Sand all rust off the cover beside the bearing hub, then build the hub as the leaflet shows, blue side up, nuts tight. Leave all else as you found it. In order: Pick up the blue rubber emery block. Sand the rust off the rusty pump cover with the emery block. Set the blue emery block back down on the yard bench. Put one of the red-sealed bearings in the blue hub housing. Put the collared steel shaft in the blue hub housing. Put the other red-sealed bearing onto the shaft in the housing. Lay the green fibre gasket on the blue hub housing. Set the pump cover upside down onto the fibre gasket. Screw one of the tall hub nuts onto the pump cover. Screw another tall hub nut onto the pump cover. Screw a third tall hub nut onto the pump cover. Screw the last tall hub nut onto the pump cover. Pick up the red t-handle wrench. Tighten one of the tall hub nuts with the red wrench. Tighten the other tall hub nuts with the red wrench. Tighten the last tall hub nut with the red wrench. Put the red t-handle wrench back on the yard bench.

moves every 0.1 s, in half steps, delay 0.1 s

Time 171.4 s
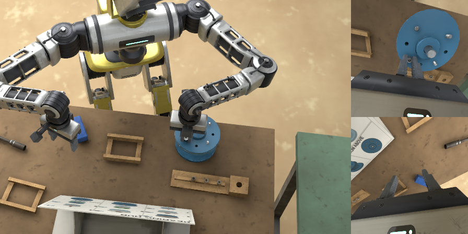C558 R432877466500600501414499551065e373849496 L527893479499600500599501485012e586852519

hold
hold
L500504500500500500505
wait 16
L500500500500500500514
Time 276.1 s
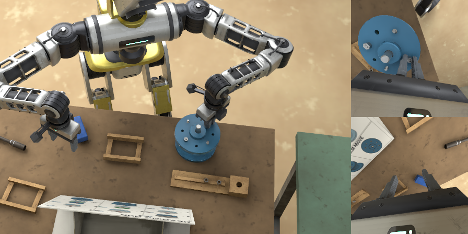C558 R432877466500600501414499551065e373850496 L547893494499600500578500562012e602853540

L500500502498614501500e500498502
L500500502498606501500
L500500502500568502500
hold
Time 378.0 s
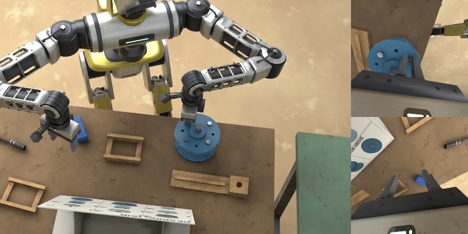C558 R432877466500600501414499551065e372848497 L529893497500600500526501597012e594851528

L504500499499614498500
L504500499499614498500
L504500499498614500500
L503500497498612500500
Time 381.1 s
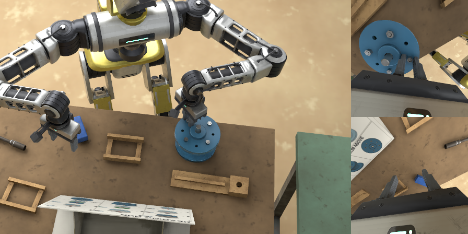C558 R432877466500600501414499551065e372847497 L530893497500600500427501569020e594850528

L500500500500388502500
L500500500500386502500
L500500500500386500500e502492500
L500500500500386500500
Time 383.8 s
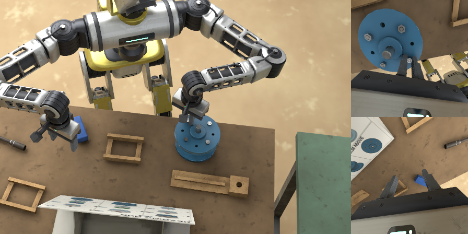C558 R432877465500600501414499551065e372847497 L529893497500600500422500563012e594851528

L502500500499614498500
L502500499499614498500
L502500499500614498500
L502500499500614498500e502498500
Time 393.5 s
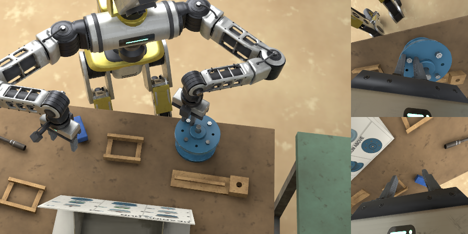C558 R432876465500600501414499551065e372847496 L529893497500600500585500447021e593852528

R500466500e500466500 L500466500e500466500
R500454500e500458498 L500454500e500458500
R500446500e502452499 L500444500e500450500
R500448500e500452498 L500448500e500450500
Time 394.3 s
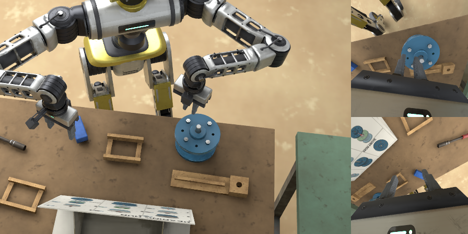C558 R432857465500600501414499551065e373831496 L529874497500600500585500447021e593836528

R500458500e500454502 L500456500e500454500
R500458500e500458500 L500458500e500456500
R500458500e500460500 L500460500e500460500
R500460500e500460500 L500460500e500462500
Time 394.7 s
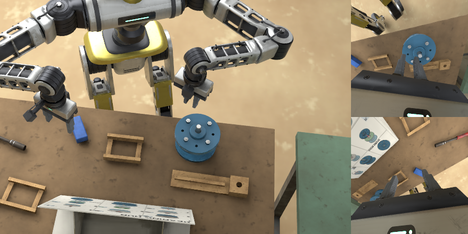C558 R432848465500600501414499551065e373822496 L529865497500600500585500447021e593826527

R500466500e498462501 L500466500e500462500
R500476500e497466503 L500476500e501468502
L500488500
R500498500
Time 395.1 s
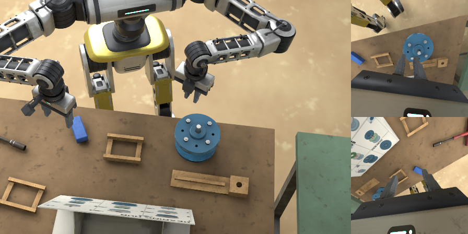C558 R432842465500600501414499551065e372813497 L529859497500600500585500447021e593818528

hold
hold
hold
R489508502500508500503
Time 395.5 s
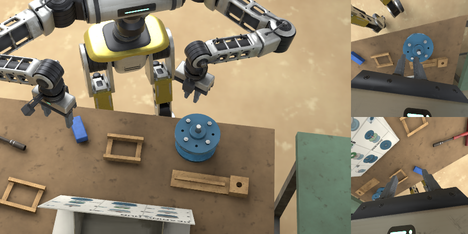C558 R432842465500600501414499551065e372813497 L529859497500600500585500447021e593818528

R477520503500516500500
R464530504500522500495
R457534506500526500494
R451540509500530500500
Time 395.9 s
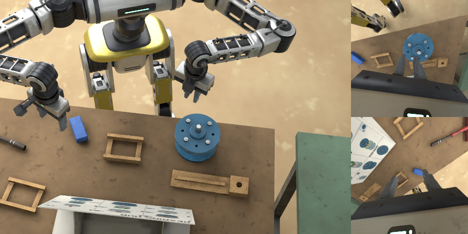C558 R425848466500600501422499563062e367814503 L529859497500600500585500447021e593818528

R447544508500534500500
R444544509500536500500
R446544510500536500497
R446546510500534500507
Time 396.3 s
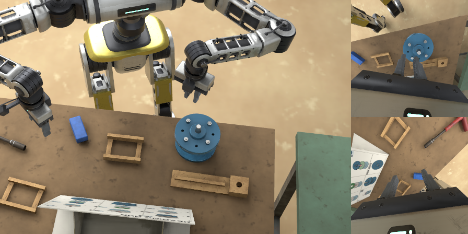C558 R414857468500600501441499581059e360814515 L529859497500600500585500447021e593818528

R446546510500534500500
R446544510500534500500
R444544509500534500500
R444546511500536500500
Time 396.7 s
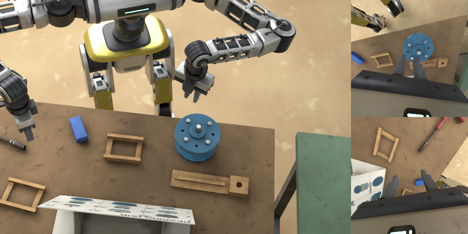C558 R402867470501600501463499593059e357812526 L529859497500600500585500447021e593818528

R444548517500536502497
R444548528498534501507
R442548535498534500500
R441548541500534500500e495484554
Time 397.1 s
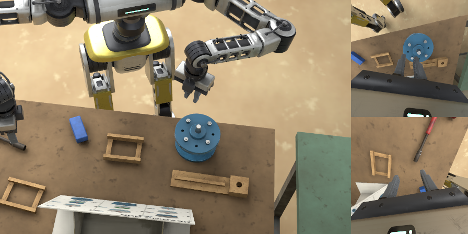C558 R391876475500600501486500599056e355809534 L529859497500600500585500447021e593818528

R441550541500534500500
R441548541500534500500
R439548541500534500497
R439548541500534500507
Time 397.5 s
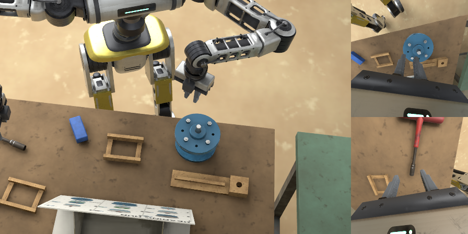C558 R377888484501600500514499599053e355804546 L529859497500600500585500447021e593818528

R441548541500534500500
R450544537500530500500
R459536531500524500497
R470526523500518502500
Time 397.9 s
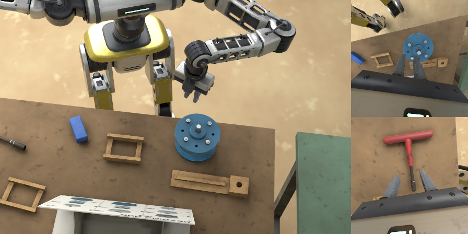C558 R366898492501600500536499593050e355802550 L529859497500600500585500447021e593818528

R479520518500514502500
R489510510
hold
R500500500
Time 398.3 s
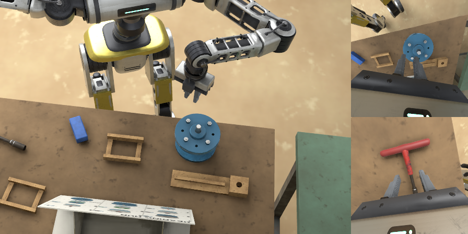C558 R363900495500600500542500591050e355801551 L529859497500600500585500447021e593818528

hold
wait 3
R500508498500500500503e498510500
R500516498500500500496
R500522498
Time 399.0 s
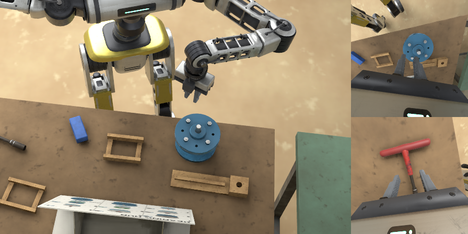C558 R363902494500600500541500591046e355803551 L529859497500600500585500447021e593818528

R502528500
R504532499
R504534499500500500496
R502530500
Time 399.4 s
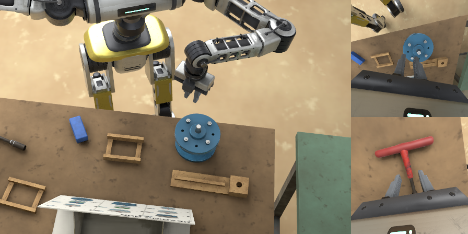C558 R364908494500600500541500591042e355804547 L529859497500600500585500447021e593818528

R500526500
R500518500
R500514500
hold
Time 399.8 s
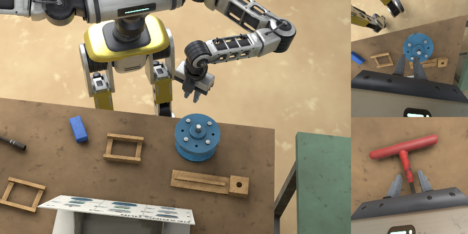C558 R364913494500600500541500591042e354806544 L529859497500600500585500447021e593818528

R500502498500500500503
hold
R500500500500500498496
hold
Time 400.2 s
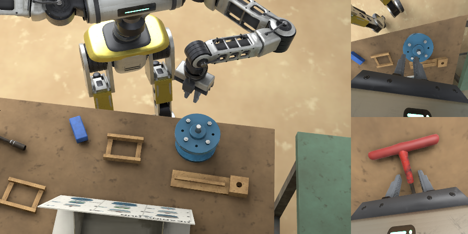C558 R364913494500600500542500591045e354806543 L529859497500600500585500447021e593818528

R500500500500500500500
hold
hold
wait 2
R500500500500500500460
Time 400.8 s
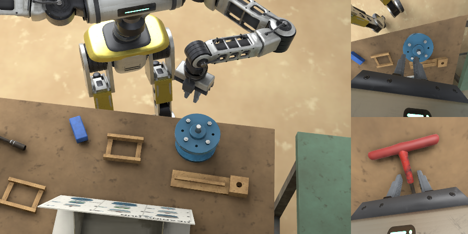C558 R364913494501600500541500591041e354806543 L529859497500600500585500447021e593818528

hold
hold
hold
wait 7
R500482500
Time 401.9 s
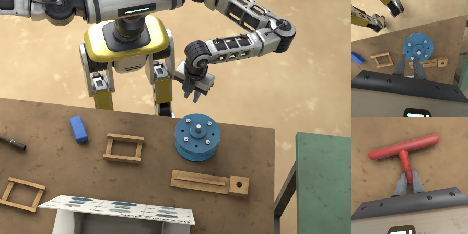C558 R364913494501600500541500591017e354806543 L529859497500600500585500447021e593818528

R500460500
R500438500
R500426500e505482547
R505422497500504500500
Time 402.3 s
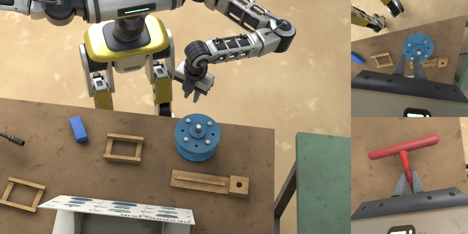C558 R364902494501600500541500591017e355802550 L529859497500600500585500447021e593818528

R510426492500508500500
R520436486500514500500
R527450482500522500500
R537462474500528500500
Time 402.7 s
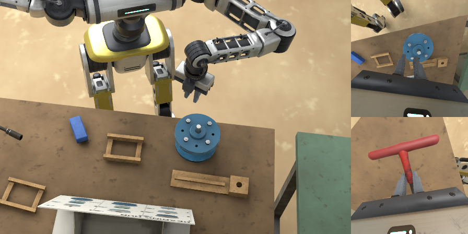C558 R368888492501600500551500586017e356800555 L529859497500600500585500447021e593818528

R544472470500532500500e495516476
R549476467500536500500
R549474467500536500500
R549474467500536500500
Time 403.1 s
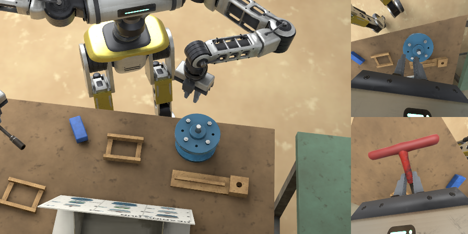C558 R376883486500600500569500573017e355802551 L529859497500600500585500447021e593818528

R549474467500536500500
R549476467500536500500
R549476467500534500500
R546478470502534500500
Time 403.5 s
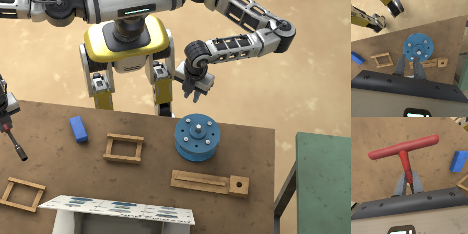C558 R388877478500600500587500549017e355806540 L529859497500600500585500447021e593818528

R546480472504534499500
R547482476506534499500
R547484483510534500500
R546486489513532499500
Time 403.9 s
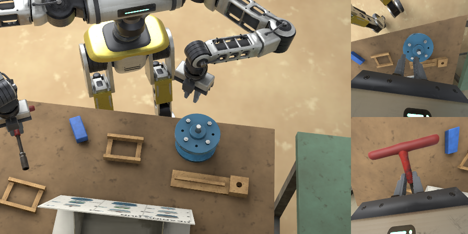C558 R398874473501600505597498526017e356811528 L529859497500600500585500447021e593818528

R543488492515532497500
R543490494517532498500
R543490494516532500500
R545490494516530500500
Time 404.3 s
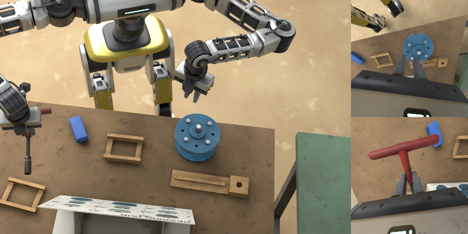C558 R406872471504599515600495505017e358814520 L529859497500600500585500447021e593818528

R548488495517530498500
R549488493517532498500e521508458
R549488493517532498500
R548488495515530497500
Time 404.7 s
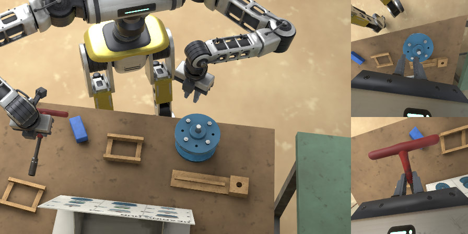C558 R418869470511596526597495478017e364818509 L529859497500600500585500447021e593818528

R548488495515530497500
R549488493517532498500
R549490493517530496500
R550490496518528492500
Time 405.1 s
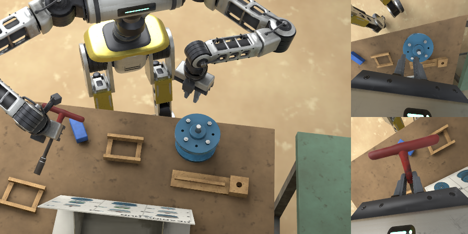C558 R427867469518592534591498458017e367820504 L529859497500600500585500447021e593818528

R552492498519526490500
R553494501518524486500
R555494501519524482500 L500498500500500500503
R555494501519524480500 L495488497500496500500
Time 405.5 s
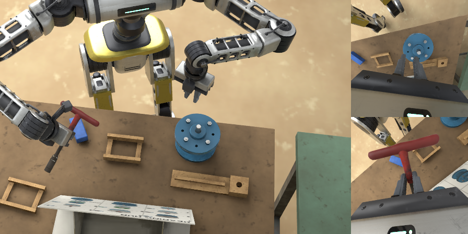C558 R438866468533585541581497441017e371822499 L529859497500600500585500447021e593818528

R557494502519522480500 L487476493500492500504
R555494501519522480500e508506492 L480466489500486500500e485470478
R555494501519524480500 L477458486500484500503e480454479
R555494501519524480500 L475450486500482500500
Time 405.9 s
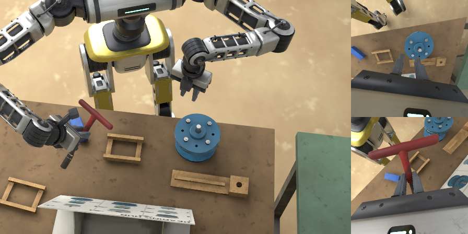C558 R452865469554571545567496426017e373825497 L525852495500600500589500455031e590812524

R555494503519522480500 L471448483500480500503e473452477
R555492501519522480500 L468450480500480500500
R555494503518522478500 L464454479500478500504e466452477
R555496503516522477500 L462462478500478500500
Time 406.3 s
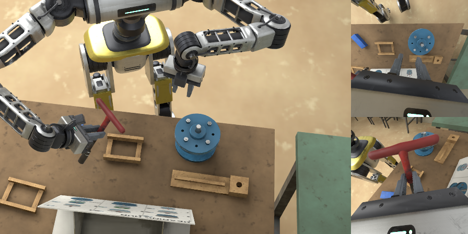C558 R462864469569557544555498417017e374828496 L520842492500600500594500467038e586805520

R552494505514520475500 L461468476500478500503
R551494508513520472500 L455476473500476500500
R551496510511520472500 L450482469500476500504
R549498512511520472500 L448490467500476500500e449480473
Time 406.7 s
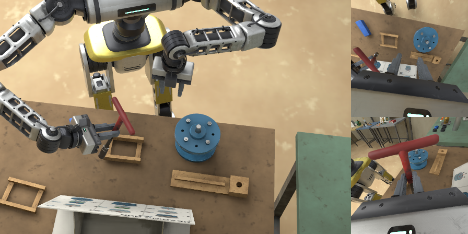C558 R474863470584538538541498409017e375832497 L511836486500600501599500484045e577798514

R549498512511518472500 L449494463498474500503
R551496512509518471500 L449494465498474500500
R551496510509520471500 L448494467500476502503
R543496508510518476500 L455494473500478502500
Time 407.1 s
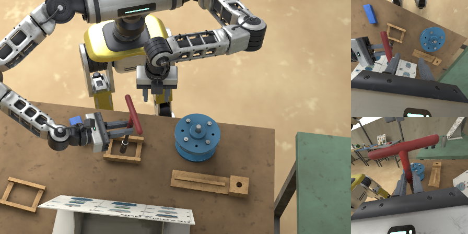C558 R486863473596514525526498403017e376841500 L498834478500600501600500505051e562794508

R534496506509514480500 L462496478498480500504
R526496504506510485500 L471496483498486500500
R517498504503508488500 L479498487500490500500
R510498502 L489498493
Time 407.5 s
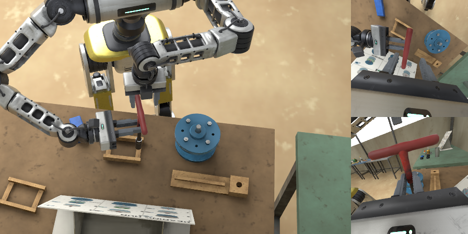C558 R491862474598501517517500402017e378847502 L491834474500600500599500516055e555793505

R504498501500502498500
hold
L500500500
hold
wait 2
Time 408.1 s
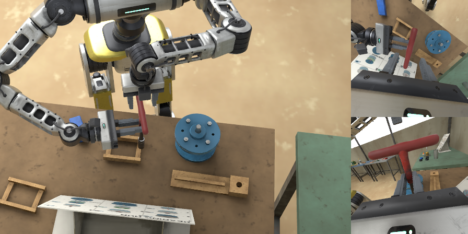C558 R492862474599501516516500401017e378848503 L491833473500600500599500517055e554793505

L500512502500500500497
L500524502500500500495
R500500500 L500536500
L500542498500500500497e506516499
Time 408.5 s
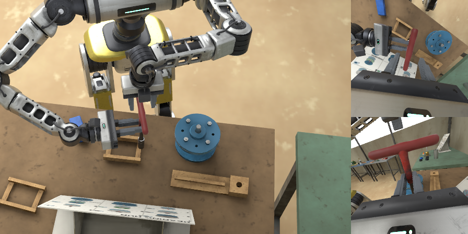C558 R492862474599501516516500401017e378848503 L491838474500600500599500517050e555796505

L500548502
L501550502500500500497
L501548502
L502540500
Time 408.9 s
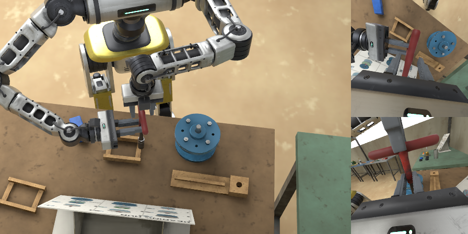C558 R492862474599501516516500401017e378848502 L491847474500600500599500517044e556799505

L500530500
L500522500
hold
L500502500500500500503
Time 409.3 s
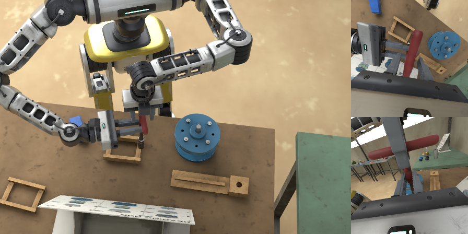C558 R492862474599501516516500401017e378848502 L491853474500600500599500517044e557803504

hold
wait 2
L500500500500500500503
L500500500500500500495
hold
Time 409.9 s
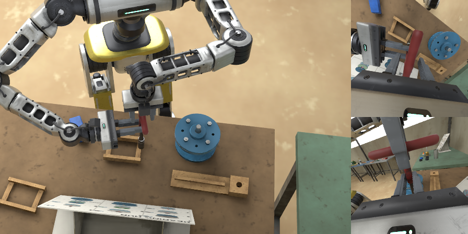C558 R492862474599501516516500401017e378848502 L491853474500600501599500517047e557803504

hold
hold
L500500500500500500460
L500500500500500500460
L502500500498500500483
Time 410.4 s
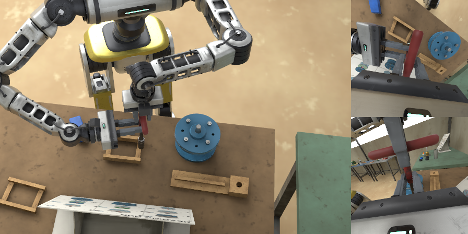C558 R492862474599501517517500401017e378848502 L491853474500600500599500517017e557803504

hold
hold
hold
hold
hold
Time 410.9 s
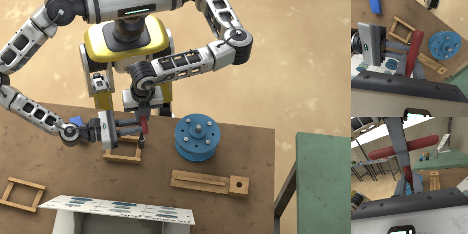C558 R492862474599501517517500401017e378848502 L491853474499600500599501517017e557803504

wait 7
R498500500500500500540
R498500500500500500540
R498500500502500500540
R498500500502500500540
R498500500500500500540
R498500500500500500540
R500500500502500500525
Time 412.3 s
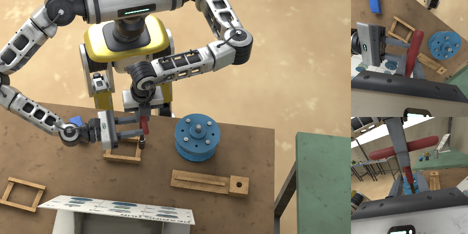C558 R492862474599501517517500401057e378848502 L491854474500600500599500517017e557803504

hold
hold
R500500502
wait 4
L510492502500494500500
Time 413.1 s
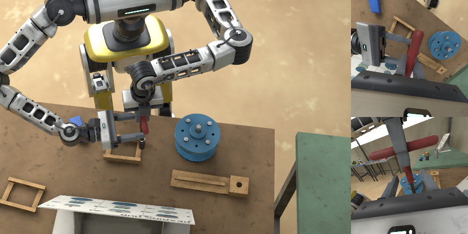C558 R492862474599501517517501401060e378848502 L491853474500600500599500517017e557803504

L524486504500490500500
L538480505500486500500
L546476507500482500500e539482518
L548474507502478500500
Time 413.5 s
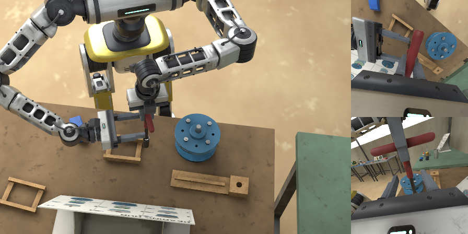C558 R492862474599501517517501401060e378848502 L497851475500600500597500525017e563801507

R500500500 L546478507502476500500
L542484506500474500500
L539490508500472500500
L535496507500472500500
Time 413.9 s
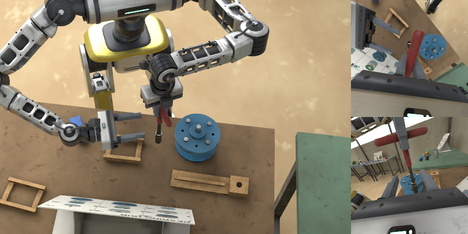C558 R492862474599501517517501401060e378848502 L506847476499600500591501542017e571799511

L534498504500470498500
L534500504500470498500
L536500505500470500500
L535500507500472500500
